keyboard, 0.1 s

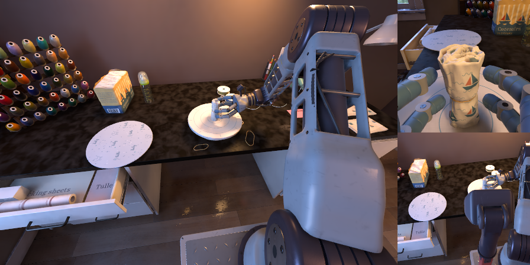R 88 432 589, -96 26 -10, -11 0 99, 51, tips 18 -37 148, 18 30 149, -18 30 148, -18 -30 148. Camera 554, 0 71 70, 100 0 0

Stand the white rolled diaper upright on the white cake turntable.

> d1 z53
